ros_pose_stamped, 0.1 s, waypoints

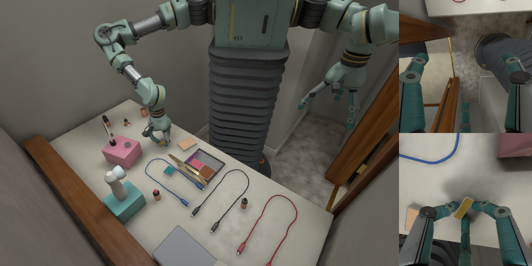R 370 -316 17, 0 0 -100, -69 -72 0, 30, tips 0 -23 148, 20 11 146, -20 11 146. L 359 275 260, 0 0 -100, 0 -100 0, 142, tips 0 82 147, 71 -41 147, -71 -41 147. Base. Camera 950 4 652, -71 -18 -68, -22 97 -3
right_pose: {position: {x: 0.3703, y: -0.3155, z: 0.0170}, orientation: {x: -0.928, y: 0.372, z: 0.000, w: 0.000}}
right_gripper: {position: 0.0299}
right_thumb: {thumb_x: 0.0000, thumb_y: -0.0233, thumb_z: 0.1478}
right_index: {index_x: 0.0198, index_y: 0.0114, index_z: 0.1463}
right_middle: {middle_x: -0.0198, middle_y: 0.0112, middle_z: 0.1461}
left_pose: {position: {x: 0.3594, y: 0.2746, z: 0.2600}, orientation: {x: 1.000, y: 0.000, z: -0.001, w: 0.000}}
left_gripper: {position: 0.1421}
left_thumb: {thumb_x: 0.0000, thumb_y: 0.0820, thumb_z: 0.1466}
left_index: {index_x: 0.0711, index_y: -0.0411, index_z: 0.1465}
left_middle: {middle_x: -0.0711, middle_y: -0.0410, middle_z: 0.1465}
base: {forward: 0.0000, left: 0.0000, turn_left: 0.000}

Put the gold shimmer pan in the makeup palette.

right_pose: {position: {x: 0.3701, y: -0.3159, z: 0.0172}, orientation: {x: -0.927, y: 0.376, z: 0.000, w: 0.000}}
right_gripper: {position: 0.0279}
right_thumb: {thumb_x: 0.0000, thumb_y: -0.0203, thumb_z: 0.1478}
right_index: {index_x: 0.0200, index_y: 0.0113, index_z: 0.1462}
right_middle: {middle_x: -0.0199, middle_y: 0.0113, middle_z: 0.1461}
left_pose: {position: {x: 0.3596, y: 0.2754, z: 0.2597}, orientation: {x: 1.000, y: 0.000, z: -0.001, w: 0.000}}
base: {forward: 0.0000, left: 0.0001, turn_left: 0.000}
